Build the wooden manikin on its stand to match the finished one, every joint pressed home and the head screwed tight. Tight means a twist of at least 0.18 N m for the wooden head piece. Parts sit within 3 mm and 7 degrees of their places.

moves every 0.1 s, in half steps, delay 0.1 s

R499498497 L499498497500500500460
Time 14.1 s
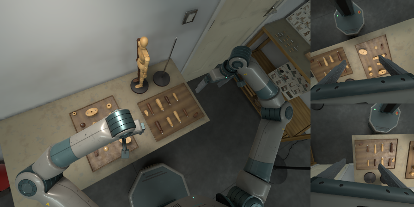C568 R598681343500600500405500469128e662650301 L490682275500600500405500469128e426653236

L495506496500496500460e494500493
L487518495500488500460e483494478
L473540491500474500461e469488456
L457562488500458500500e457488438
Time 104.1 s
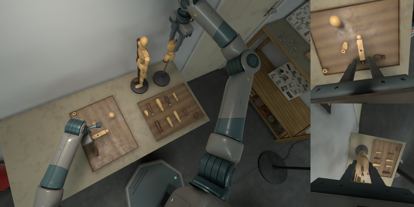C568 R548669397500600498549499413046e608622341 L438743283500600500548500412044e428673198

R500498496500494500500
R500498496500488500500
R500496496500480500500
R500496496500474500500
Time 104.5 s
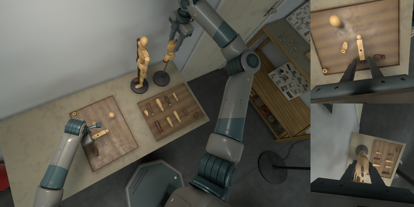C568 R548669397500600499553499415046e608622341 L438743283500600500548500412044e428673198

R500496496500468500500
R500496496500464500500e494492499
R500496496500462500500
R500496496500460500500
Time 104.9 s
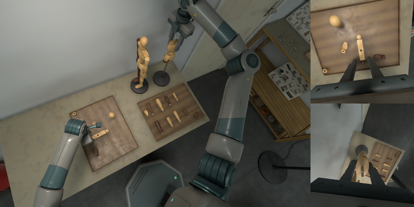C568 R548669397500600498566499425046e608622341 L438743283500600500548500412044e428673198

R501496494500458500500
R500496496502458501500
R500496496502460501500
R502496496502462501500
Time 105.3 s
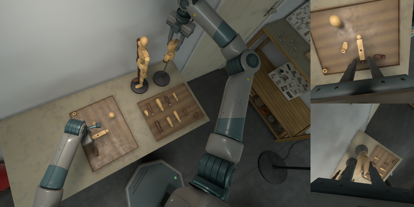C568 R547669397501600498580499440046e608622341 L438743283500600500548500412044e428673197

R502496496500468500500
R502494496500472500500
hold
hold
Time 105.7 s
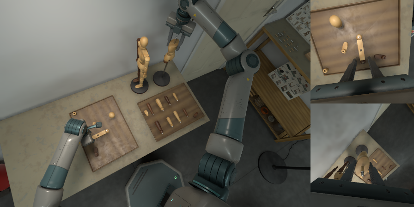C568 R547669397501600499589499454046e608622341 L438743283500600500548500412044e428673198

hold
hold
R500494496500500500500
R500494496500508500500
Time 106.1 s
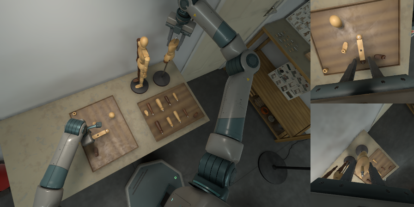C568 R547669397501600499589499455046e608622341 L438743283500600500548500412044e428673197

R500494496500518500500
R500494496500528500500
R500494496500536500500
R500494496500538500500
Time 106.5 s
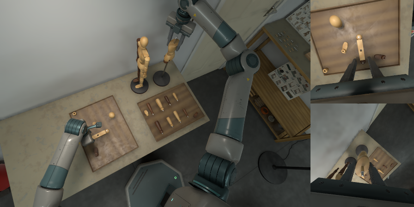C568 R547669397501600499584499445046e608622341 L438743283500600500548500412044e428673197

R500496496500534500500
R500498496500528500500
R500498496500518500500e494492499
hold
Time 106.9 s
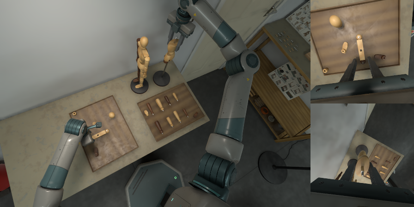C568 R547669397500600499572499430046e608622341 L438743283500600500548500412044e428673197

hold
hold
hold
R500496496500498500500
R500496496500494500500
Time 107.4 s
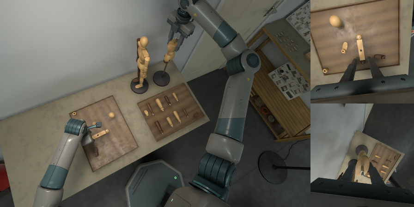C568 R547669397500600499570499429046e608621341 L438743283500600500548500412044e428673198

R500496496500488500500
R500496496500484500500
R500496496500484500500
R500496496500486500500
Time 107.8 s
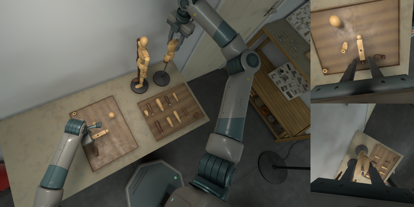C568 R547669397501600498574499433046e608621341 L438743283500600500548500412044e428673198

hold
hold
R502496496502498501500
hold
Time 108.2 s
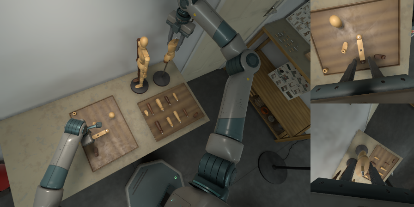C568 R547669397501600498578498437046e608621341 L438743283500600500548500412044e428673197

hold
hold
R500496496500500500515
hold
hold
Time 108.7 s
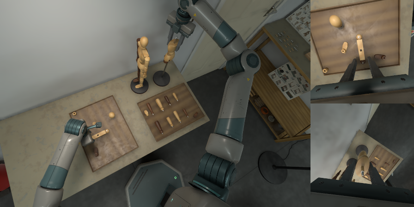C568 R547669397500600499578499437055e608622341 L438743283500600500548500412044e428673197

hold
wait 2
R502488496 L501506498
R502476496 L501518498
R500452496 L503536499
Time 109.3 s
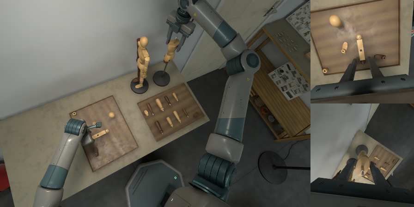C568 R547668397500600499578499437061e608622341 L438744283500600500548500412044e428673198

R495430491502500501500 L503548499
R486416477506500502500 L503552499
R475416457511502505500 L501548498
R463434428517504507500e524488489 L499536497
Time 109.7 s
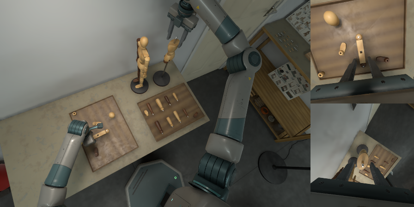C568 R546657395499600500578501437061e606618340 L438752283500600499548499412044e430677198

R455462407519504510500 L499520497
R451496390518504510500 L499508497
R452524382514502508500 L502504496500498500500
R454544378508502506500
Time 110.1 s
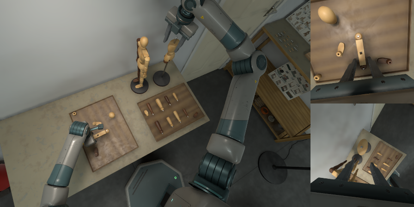C568 R539652380494599512576512436061e612618339 L438756283500600500548500412044e431679198

R457554377505502504500 L501500498
R455562376499500502500e504512502
R450564379496498500500e488496503
R442566386488498497500e468480508
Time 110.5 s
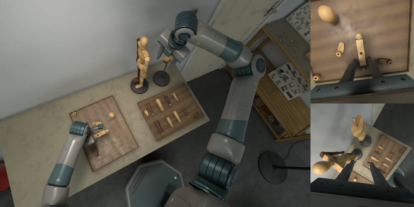C568 R531661361493598516575516436061e615623339 L438756283500600499549499413044e431679198

R434566396484498496500e445468511
R425566410480496491500
R424562424478496491500
R434550441478496491500
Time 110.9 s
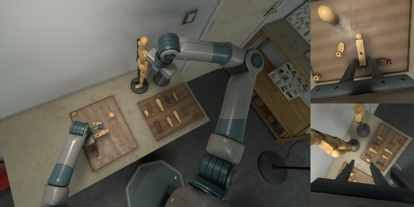C568 R520672344496600509577508436061e608619340 L438756283500600499549499413044e431679198

R450536459483498493500
R469522476489498495500
hold
R496502494
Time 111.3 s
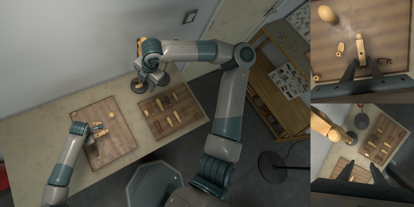C568 R512678338501600500578499437061e597614342 L438756283500600499549499413044e431679198

hold
hold
L499498497500500500460
L500498496500500500460
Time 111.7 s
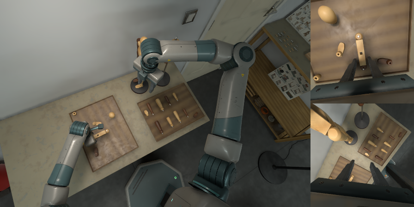C568 R512678338501600499578498437061e596614342 L438756283500600499549499413044e431679198

L502498496500500500467
hold
hold
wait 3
R496488494497498503480 L501488498
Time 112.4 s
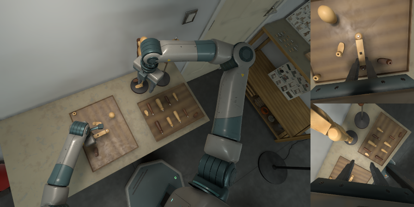C568 R512678338501600499578498437061e596614342 L438756283500600499549499413023e431679198

R491476492493494506500 L499476497
R480458485488490512500 L500450496503500499500
R474442480484486517500 L500424496
R467428475480482522500e503490497 L504396502511500494500
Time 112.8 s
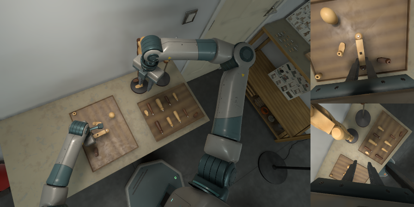C568 R510675337498600495580499440041e597614342 L438753283500600499549499413023e430678198

R464420472476480525500e502490496 L511380509523500488500
R462418473476480527500e499492497 L517376520539500480500
R460418472477480529500e498498499 L525378528554498471500
R458418471476478531500e495502502 L532378537562498466500
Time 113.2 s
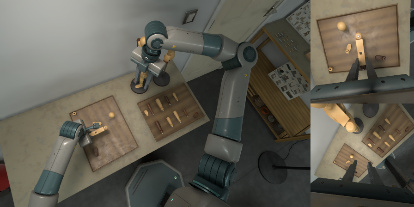C568 R505663333487597482586502449041e597613341 L440735285505599511549507413023e424671192

R456422470475478533500e495502502 L539374541568498462500
R456426470476478536500 L544372545569498460500
R457430473476478536500 L548370546570498458500
R455436472477480538500 L553366544570498458500
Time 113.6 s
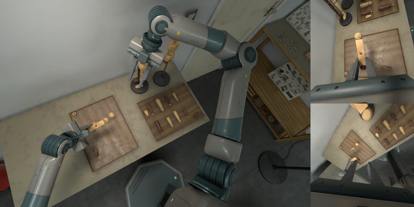C568 R497650329473590466590512459041e597613341 L445714292523586546554528421023e418676178

R456442470477480538500 L556360543572496459500
R457452469479480539500 L558356542572496459500
R459460468480482542500 L560352543572496459500e544594493
R460470466481484540500 L563352542570498458500
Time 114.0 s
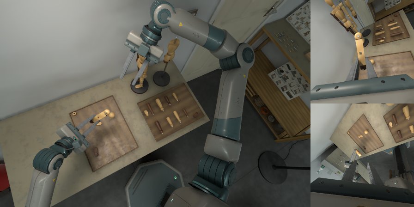C568 R490640324460577450591526468041e596615342 L454692300538554575563544436023e420687170

R459478463483486540500 L563354540570498458500
R459494459486488533500 L559358536570498458500
R462508456489490526500 L553366529565498460500
R468514458493494517500 L541392522553496468500
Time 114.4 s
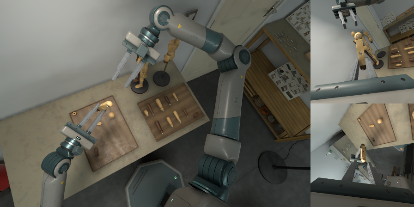C568 R483637318450561439586543472041e597620343 L464667307545511589575550456023e429702173

R475514468 L531420513539496475500
R485510479 L519454506523498486500
L511476500
R499500493 L503490499505500498500
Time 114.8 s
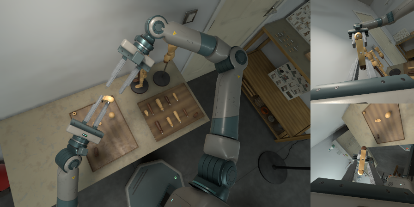C568 R478639313447555436583548473041e596622344 L470652311543482588583548470023e440711179

hold
hold
L503498497
hold
